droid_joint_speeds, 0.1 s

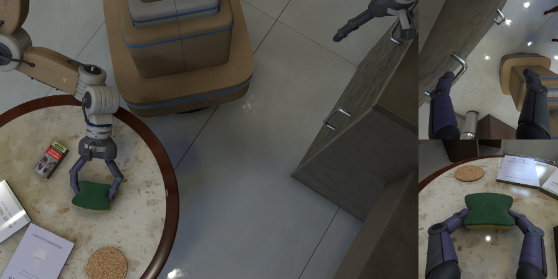R joints 51 31 -81 93 55 -71 135, 581 -291 541, 81 -31 -50, -37 -93 -1, 68, tips 0 -42 146, 0 43 147. L joints -15 139 29 106 -68 39 -132, 396 397 765, 0 0 -100, 0 -100 0, 126, tips 0 75 146, 0 -74 147. Torso joints 192. Camera 759 -36 1582, -23 5 -97, 20 98 0

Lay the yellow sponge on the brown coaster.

[-0.09, 0.25, -0.05, 0.25, 0.17, 0.05, -0.08, 0.58, 0.000, 0.000, 0.000, 0.000, 0.000, 0.000, 0.00, 0.00, 0.00, 0.00, 0.00, 0.00, 0.00, 0.00, 0.000, 0.000, 0.000, 0.000, 0.000, 0.000, 0.000]
